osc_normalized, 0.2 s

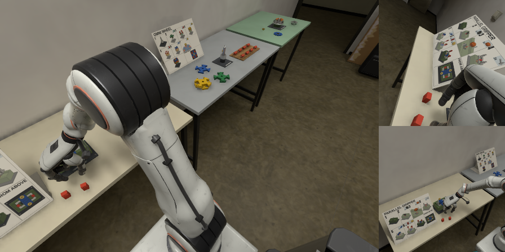R 558 158 99, 3 0 -100, 39 92 2, 20, tips 21 37 176, 22 96 178, 9 61 104, -14 57 93, -30 55 84. Base. Camera -6 98 756, 45 -50 -74, -74 -67 0

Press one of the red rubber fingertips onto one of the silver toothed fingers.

[-0.072, 0.020, -0.103, -0.009, -0.002, 0.086, 0.71, 0.000, 0.000, 0.000, 0.000, 0.000, 0.000, 0.000, 0.000, 0.000, 0.000, 0.000, 0.000, 0.000, 0.000, 0.000, 0.000, 0.000, 0.000]
